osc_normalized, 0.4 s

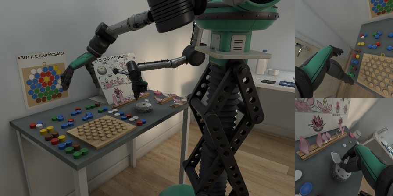R 315 -329 76, -1 -6 -100, -41 -91 6, 0, tips 16 37 125, 16 59 125, 6 44 67, -10 42 59, -22 40 54. L 550 15 246, 0 0 -100, -100 0 0, 96, tips 15 12 123, 21 -106 124, 4 -106 125, -13 -107 122, -28 -104 102. Base. Camera 392 851 476, -11 -94 -32, -99 11 1

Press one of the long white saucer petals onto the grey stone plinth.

[0.002, -0.001, -0.010, 0.000, 0.000, 0.000, 1.00, 0.000, 0.000, 0.000, 0.000, 0.000, 0.000, 0.000, 0.000, 0.000, 0.000, 0.000, 0.000, 0.000, 0.000, 0.000, 0.000, 0.000, 0.000, 0.000, 0.000, 0.000, -1.00, 0.000, 0.000, 0.000, 0.000, 0.000, 0.000, 0.000, 0.000, 0.000, 0.000, 0.000, 0.000, 0.000, 0.000, 0.000, 0.000, 0.000, 0.000]
